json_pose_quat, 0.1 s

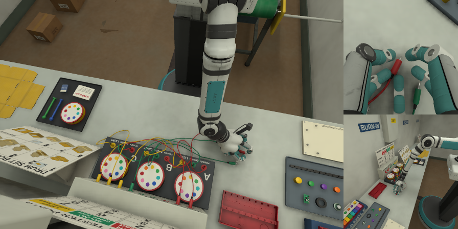R 592 332 28, 8 71 -70, 92 -32 -22, 34, tips 0 -26 147, 24 -8 146, 15 21 147, -16 16 142, -26 -4 144. Base. Camera 808 116 819, -37 -15 -92, -24 97 -6
{"arm": {"position": [0.592, 0.332, 0.028], "rotation": [0.298, -0.777, -0.499, -0.243], "gripper": 0.034, "thumb": [0.000, -0.026, 0.147], "index": [0.024, -0.008, 0.146], "middle": [0.015, 0.021, 0.147], "ring": [-0.016, 0.016, 0.142], "little": [-0.026, -0.004, 0.144]}, "base": [0.000, 0.000, 0.000]}

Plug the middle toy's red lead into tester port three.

{"arm": {"position": [0.590, 0.332, 0.037], "gripper": 0.037, "index": [0.025, -0.008, 0.146], "middle": [0.016, 0.021, 0.147], "ring": [-0.019, 0.018, 0.143], "little": [-0.029, -0.002, 0.145]}}
